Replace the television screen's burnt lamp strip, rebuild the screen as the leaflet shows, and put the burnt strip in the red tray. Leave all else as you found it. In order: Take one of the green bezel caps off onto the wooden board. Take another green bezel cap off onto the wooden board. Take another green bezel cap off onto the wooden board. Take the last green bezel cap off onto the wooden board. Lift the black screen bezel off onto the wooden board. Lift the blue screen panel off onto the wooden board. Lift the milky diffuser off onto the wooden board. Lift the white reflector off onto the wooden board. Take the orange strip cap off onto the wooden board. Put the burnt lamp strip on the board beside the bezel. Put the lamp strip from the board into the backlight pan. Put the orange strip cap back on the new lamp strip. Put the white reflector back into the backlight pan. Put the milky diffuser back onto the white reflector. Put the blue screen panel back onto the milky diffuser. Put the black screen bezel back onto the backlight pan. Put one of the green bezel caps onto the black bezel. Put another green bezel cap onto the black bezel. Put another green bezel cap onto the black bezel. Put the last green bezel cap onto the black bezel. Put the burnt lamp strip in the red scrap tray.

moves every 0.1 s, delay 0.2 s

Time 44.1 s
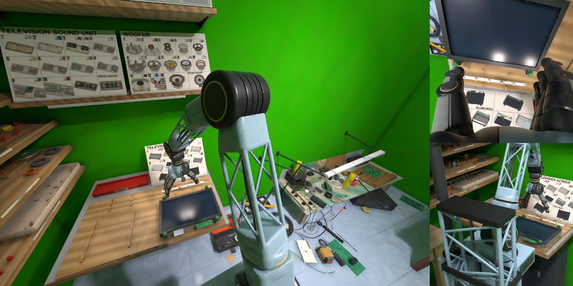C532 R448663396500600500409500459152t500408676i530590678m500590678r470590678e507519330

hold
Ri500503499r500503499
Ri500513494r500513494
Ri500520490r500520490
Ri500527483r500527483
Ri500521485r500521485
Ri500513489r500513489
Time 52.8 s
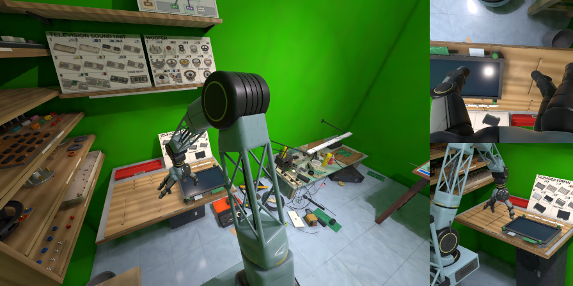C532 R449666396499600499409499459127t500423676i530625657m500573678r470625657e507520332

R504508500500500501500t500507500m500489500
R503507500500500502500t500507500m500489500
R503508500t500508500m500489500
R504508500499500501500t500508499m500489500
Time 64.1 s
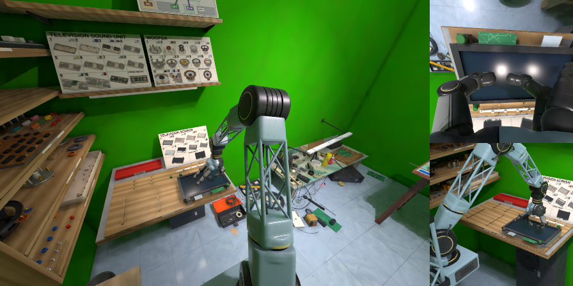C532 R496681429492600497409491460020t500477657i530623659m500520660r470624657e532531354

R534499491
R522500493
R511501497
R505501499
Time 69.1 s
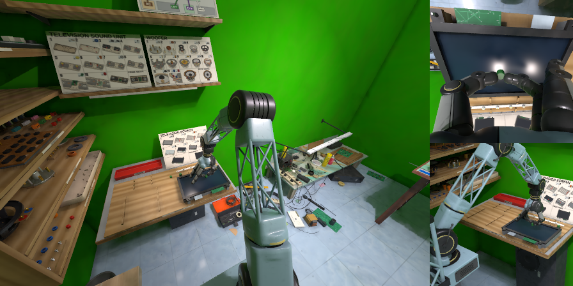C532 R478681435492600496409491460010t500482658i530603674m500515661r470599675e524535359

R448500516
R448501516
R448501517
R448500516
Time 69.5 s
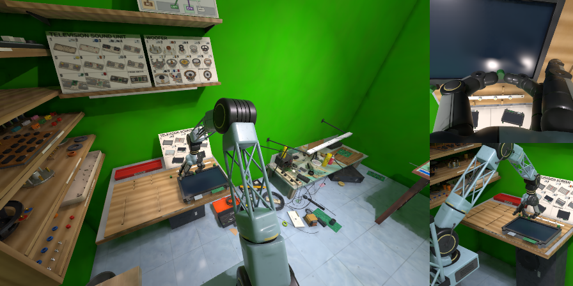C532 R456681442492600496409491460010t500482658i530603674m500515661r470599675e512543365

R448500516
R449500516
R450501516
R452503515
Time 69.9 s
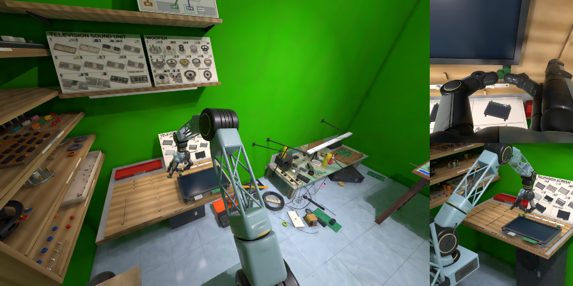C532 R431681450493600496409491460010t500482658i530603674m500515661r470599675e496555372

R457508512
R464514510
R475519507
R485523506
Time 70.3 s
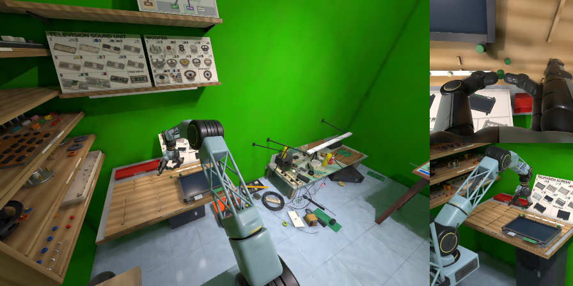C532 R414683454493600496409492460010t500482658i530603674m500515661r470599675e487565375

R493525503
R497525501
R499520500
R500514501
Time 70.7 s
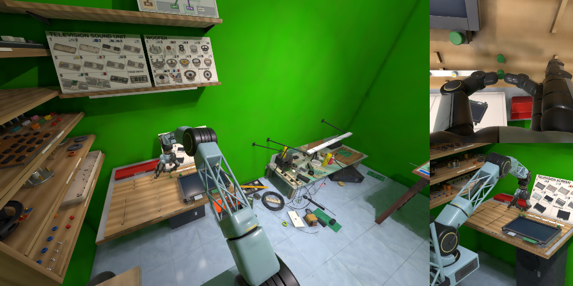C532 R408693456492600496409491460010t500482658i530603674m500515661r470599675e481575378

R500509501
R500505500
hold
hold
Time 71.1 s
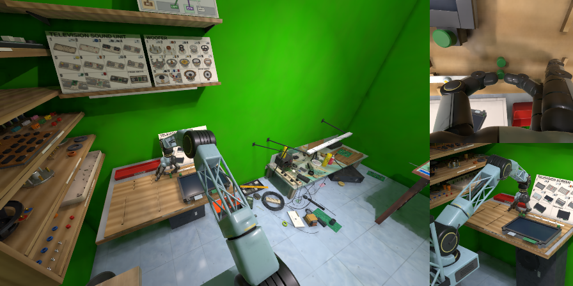C532 R408699457492600496409491460010t500482658i530603674m500515661r470599675e480579379

hold
Rt500509495i500504498m500484490
Rt500503498i500501499m500494497
Rt500499500i500499500m500501500
Ri500499501
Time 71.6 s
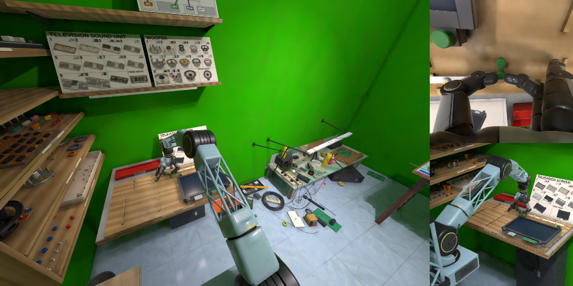C532 R408699457492600497409491460010t500481659i530604673m500515661r470599675e480579379

Rt500499500i500496502
Rt500498500i500501500m500503500r500505497
Rt500495500i500513491m500506500r500514491
Rt500497500i500518487m500505499r500515490
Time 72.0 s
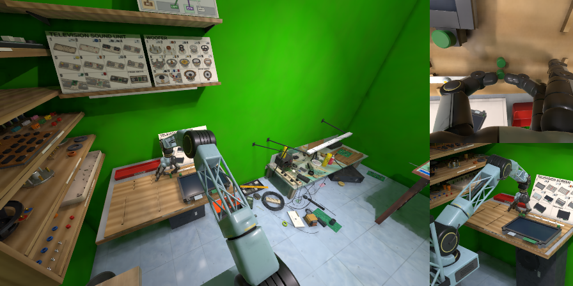C532 R408699457492600497409491460012t500481658i530601674m500516661r470600675e480579379

Ri500515489r500515489
Ri500511491m500501499r500513490
Ri500507494r500510492
R501498500
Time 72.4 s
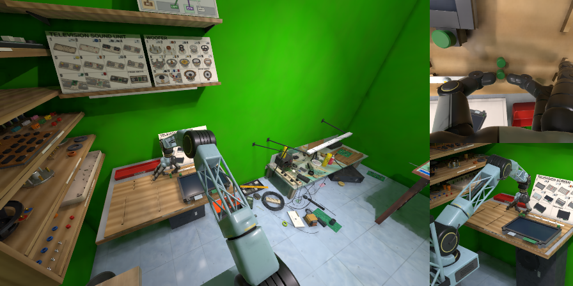C532 R408699457492600497409491460020t500478658i530620661m500521660r470618662e480579379

R501496500
R500491500i500501499
R501487500r500501499
R505479501
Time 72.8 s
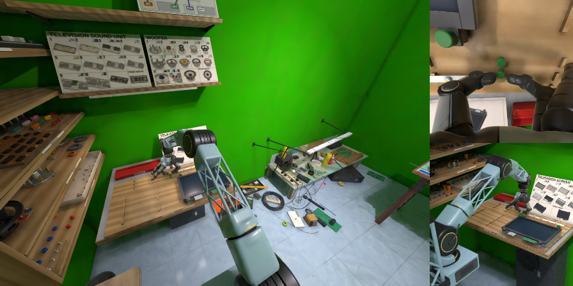C532 R408697457492600497409491460020t500477658i530624657m500521660r470624658e480578379

R510473502
R518469504
R526471506
R536477508
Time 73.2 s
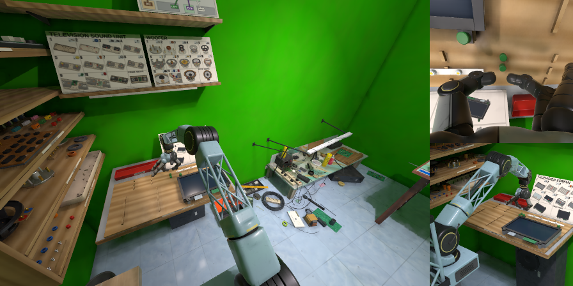C532 R412687458492600497409491460020t500477658i530624657m500521660r470624657e484571377

R544485509
R550494511
R553499512
R554501512
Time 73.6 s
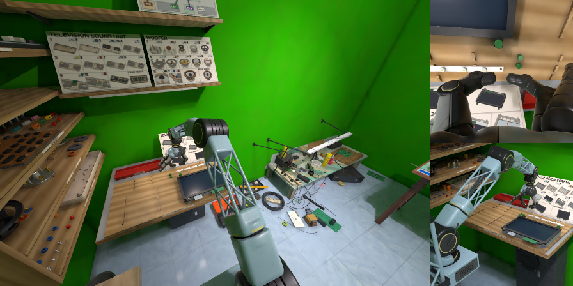C532 R427680461492600497409491460020t500477658i530624657m500521660r470625657e492565377

R553500512
R553499511
R553500510e525493501
R554501510
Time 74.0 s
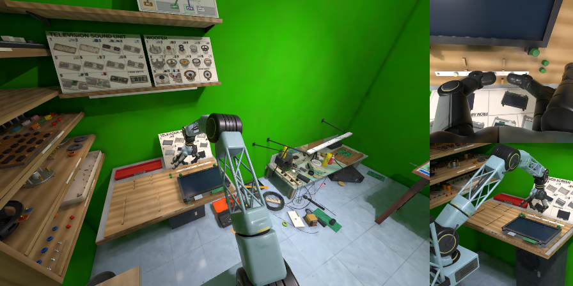C532 R452680467492600497409491460020t500477658i530624657m500521660r470625657e508559378

R555501511
R557502511
R556502511
R549501510
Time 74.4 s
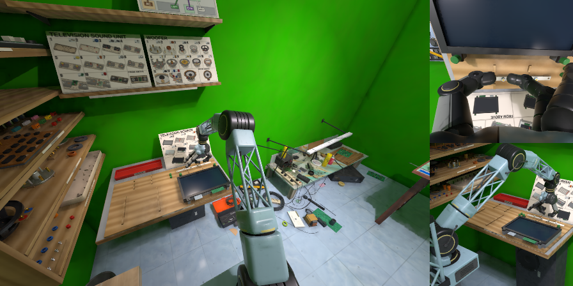C532 R476681471492600497409491460020t500477658i530624657m500521660r470625657e520558379

R540500509
R528500507
R518499504
R508499502
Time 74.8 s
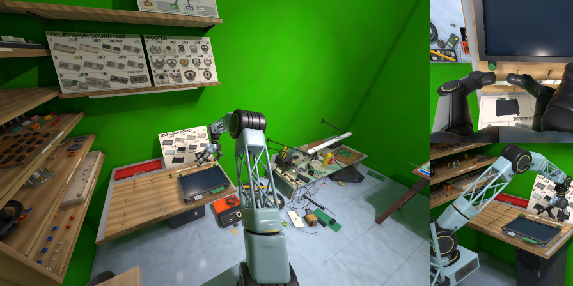C532 R492681475492600497409491460020t500477658i530624657m500521660r470625657e527558380

R503499501
hold
hold
hold
hold
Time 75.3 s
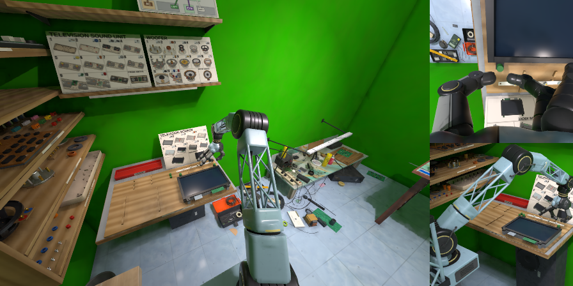C532 R495681476492600496409491460020t500477658i530624657m500521660r470625657e530558380

R499500500
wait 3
R500504500
R499510501
R499515501
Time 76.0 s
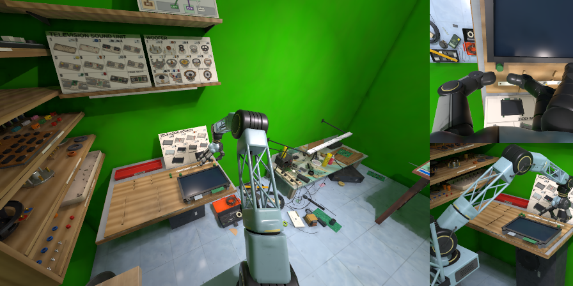C532 R495681476492600497409491460020t500477658i530624657m500521660r470625657e529558380

R499516501
R499514500
R500510501
R500506500
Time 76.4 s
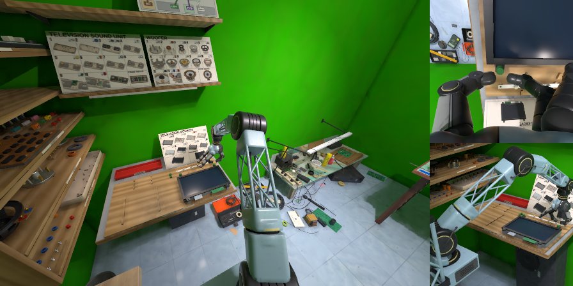C532 R495686476492600496409491460020t500477658i530624657m500521660r470625657e529561382

R501504500
hold
hold
Rt500502500m500498500
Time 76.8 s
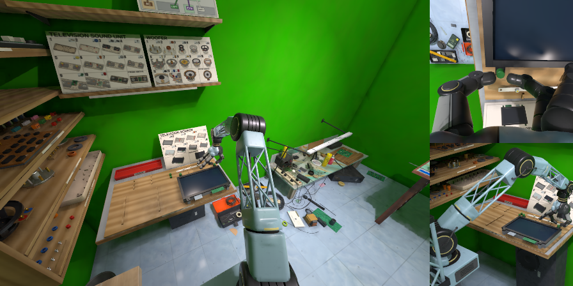C532 R495690476492600496409491460020t500477658i530624657m500521660r470625657e529563383

Rt500505500m500495500
hold
Rt500504500m500495500
Rt500504500m500495500
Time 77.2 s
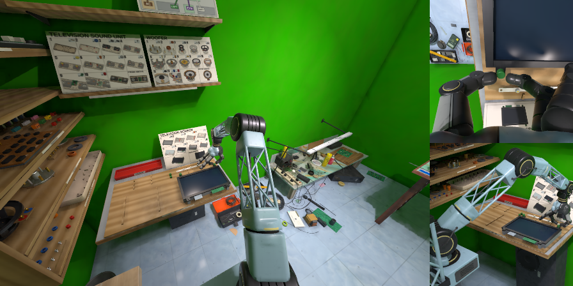C532 R495690476492600497409491460013t500481658i530624657m500517660r470625657e529563383

Rt500499500m500499500
Rt500503497i500498502m500493496r500498502
Rt500507495i500493506m500486492r500494505
Rt500511493i500493506m500482489r500493506
Ri500492506r500492506
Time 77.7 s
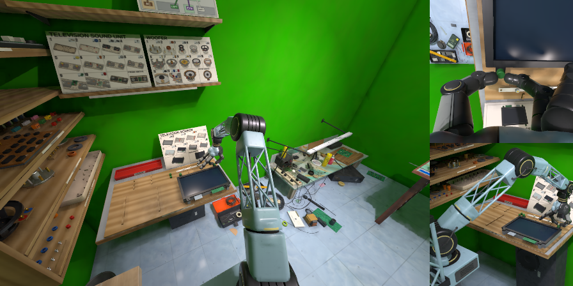C532 R495690476492600497409491460010t500481658i530623658m500515660r470624658e529563383

Rt500512493i500492506m500480488r500492506
Ri500492506r500492506
Ri500492505r500492505
Ri500492505r500492505
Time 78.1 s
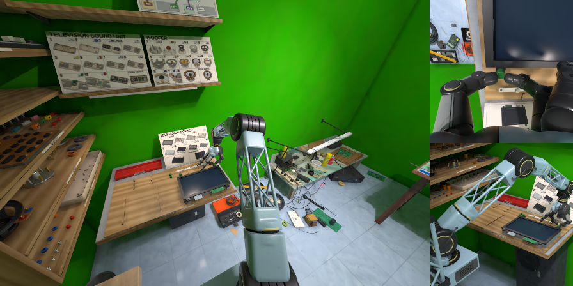C532 R495690476492600497409491460010t500482658i530612667m500515660r470613666e529563383

Ri500492505r500492505
Ri500492505r500492505
R500499500i500493503r500492504
R500497500i500496502r500493503
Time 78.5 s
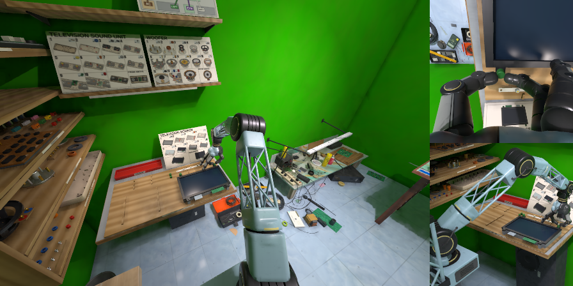C532 R495690476492600497409491460010t500482658i530604672m500515660r470604672e529563383

R500493500i500497501r500495502
R499488500i500496501r500497502
R493484498
R484485497
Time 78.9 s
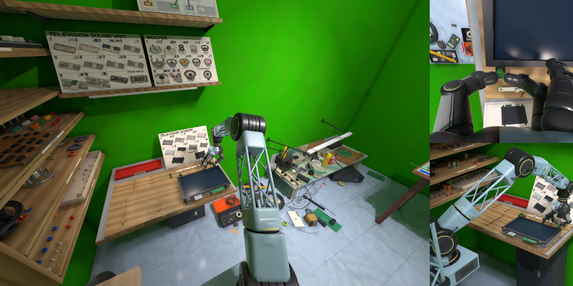C532 R495688476492600497409491460010t500482659i530597675m500515661r470596675e529562382

R472488496
R462491494
R453495493
R448498493
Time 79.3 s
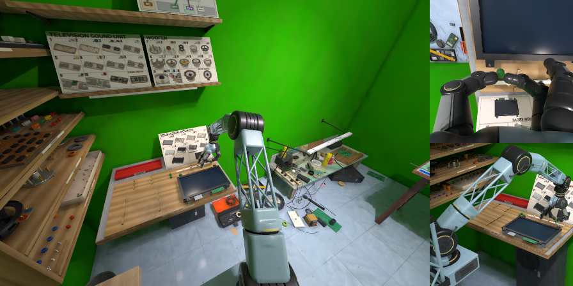C532 R486682475492600497409491460010t500482659i530594676m500515661r470595677e526559381

R446500492
R446501491
R447501491
R448501493
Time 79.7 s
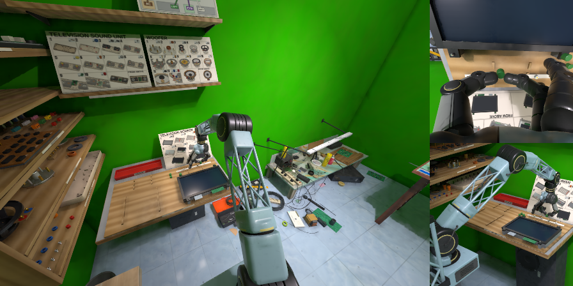C532 R461681471492600496409491460010t500482659i530594676m500515661r470595677e512561380

R448500494
R447500493
R446500493
R447500493
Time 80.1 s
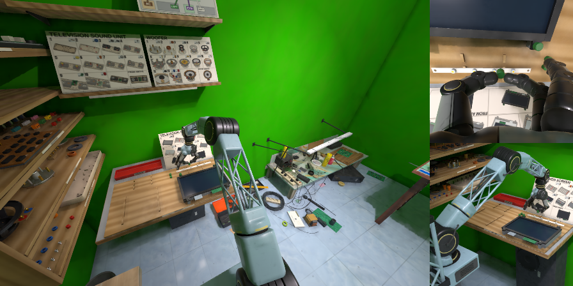C532 R439682468492600496409491460010t500482659i530594676m500515661r470595677e499566380

R448501493
R449502493
R455508494
R464514495
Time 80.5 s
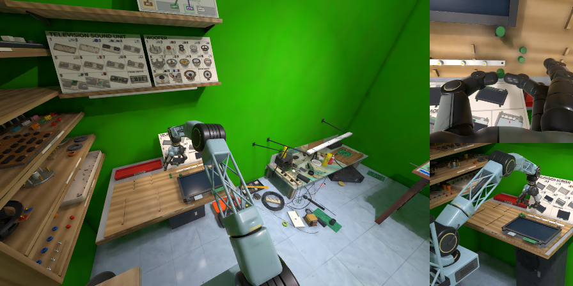C532 R419682465492600496409491460010t500482659i530594676m500515661r470595677e489571380

R477520497
R486524498
R493525498
R497525498
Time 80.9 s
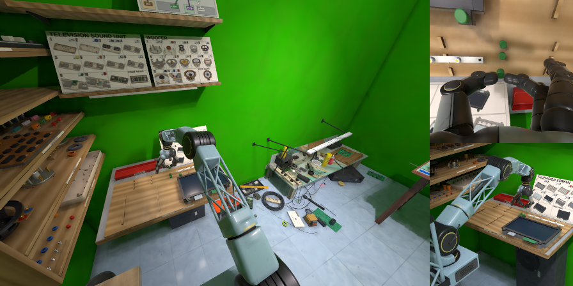C532 R406690464492600496409492460010t500482659i530594676m500515661r470595677e478582380

R499519499
R501514499
R501507500
R501503500
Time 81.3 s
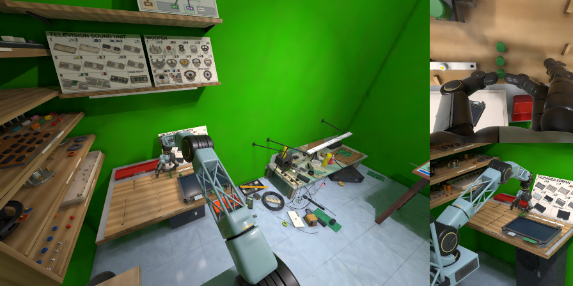C532 R405699463492600496409491460010t500482659i530594676m500515661r470595677e477586381

R500501500
hold
hold
Rt500506496m500489494
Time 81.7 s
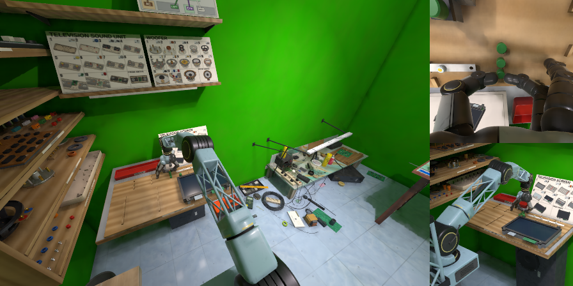C532 R405699463492600497409491460010t500482659i530594676m500515661r470595677e477587382

Rt500500501m500499500
Rt500499500m500501500
hold
Rt500498500m500502500
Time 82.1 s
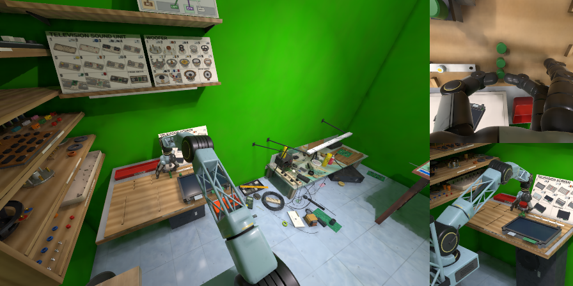C532 R405699463492600497409491460010t500481659i530594676m500515661r470595677e477587382

Rt500498500i500502499m500502500r500502499
Rt500495500i500509496m500505500r500508496
Rt500497499i500519490r500517491
Ri500517490m500503499r500517490
Ri500516490r500514491
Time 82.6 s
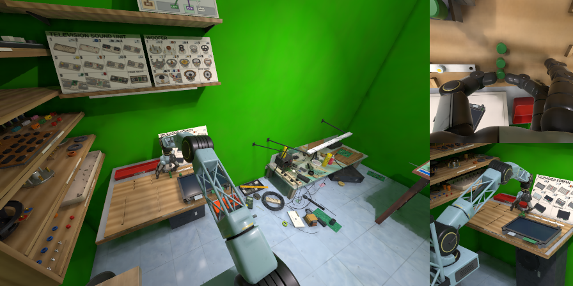C532 R405699463492600497409491460015t500479659i530597675m500518661r470597675e477587382

R500499500i500512491
R500497500i500509493r500507494
R500493500t500501500i500504496r500505496
R500489499i500505496r500505496
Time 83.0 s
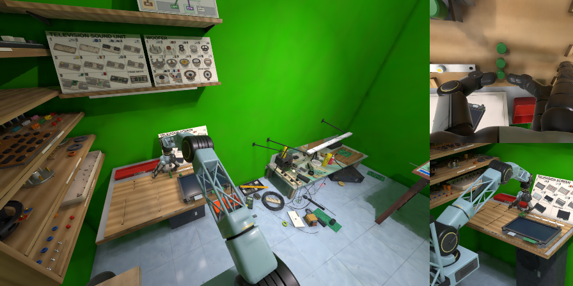C532 R405699463492600496409491460020t500477658i530620661m500520660r470614666e477587382

R502483498
R506475497i500504496r500505496
R513470494r500505495
R521468489i500501499r500505495
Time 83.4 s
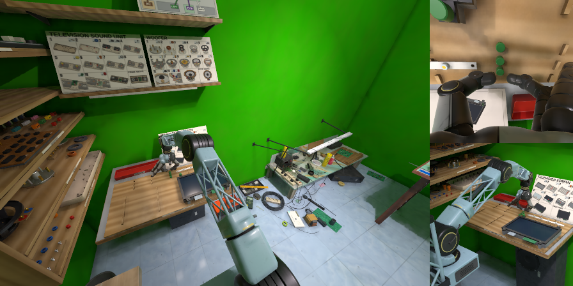C532 R405694462492600497409491460019t500478658i530623658m500520660r470619662e479581380

R529474484r500505496
R535482480
R538491478499499500500
R537497478r500501499e521469487
